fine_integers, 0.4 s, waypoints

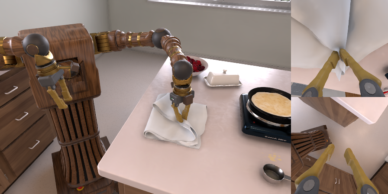R 444 -36 1060, 10 18 -98, 86 -50 0, 30. L 595 377 947, 13 3 -99, -9 100 2, 4. Camera 1116 -41 1514, -73 35 -58, 43 90 1
44446,-3575,105988,-26205,-15079,-2718,3023,59485,37666,94726,-1333,30029,330,434

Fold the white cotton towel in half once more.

44451,-3578,105988,-26198,-15071,-2712,3023,59439,38224,94996,-1333,30027,332,2800
